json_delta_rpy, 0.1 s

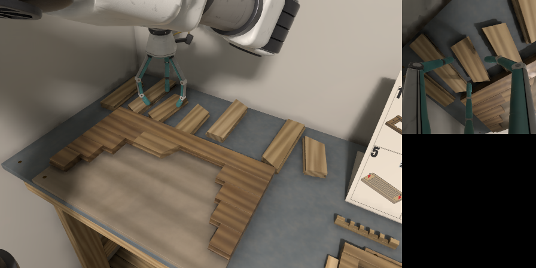R 606 -151 47, 0 0 -100, -100 -4 1, 88, tips 0 -50 199, 44 25 199, -44 25 200. Base. Camera -146 -335 563, 76 7 -65, 12 -99 3

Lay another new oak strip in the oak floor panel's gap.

{"arm": {"position": {"x": -0.1, "y": 0.7, "z": -6.4}, "grip": 0.51}}
